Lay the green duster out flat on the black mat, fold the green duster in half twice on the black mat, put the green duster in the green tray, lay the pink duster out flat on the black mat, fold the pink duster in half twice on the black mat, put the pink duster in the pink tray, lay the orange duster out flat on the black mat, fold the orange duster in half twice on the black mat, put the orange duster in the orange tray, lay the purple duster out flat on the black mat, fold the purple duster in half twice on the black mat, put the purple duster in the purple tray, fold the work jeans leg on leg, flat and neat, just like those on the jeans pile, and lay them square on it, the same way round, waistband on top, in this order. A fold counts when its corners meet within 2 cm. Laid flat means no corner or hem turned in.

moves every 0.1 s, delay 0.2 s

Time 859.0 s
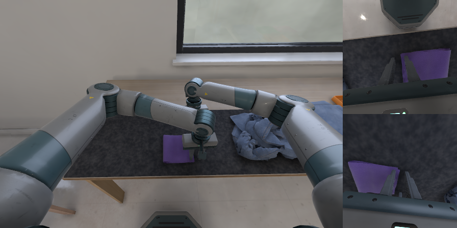C549 R529659348505595468600496506028e598587328 L529660320504600500400504494028e443583335 E500549

hold
L501499499
hold
hold
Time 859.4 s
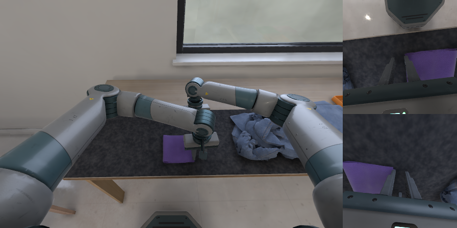C549 R531659348508594468600494506028e598587328 L531660320507600500400507494028e443584335 E500549

R500492499 L501494500
R501484499 L502487500
R503475499500498500500 L502480500500501501500
R506469501500496501500 L500476500
R507466505500494502500 L493476499500501503500
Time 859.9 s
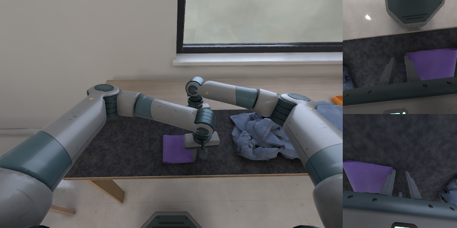C549 R531657348508595468600494506028e599585328 L531658320507600500400507494028e444582335 E500549

R508466509500493504500e506475505 L485477499500502504500
R508468515499492504500e504469507 L476480500500502504500
R508472519499492504500 L470483500500502504500
R507478519499493503500 L471487500500502503500
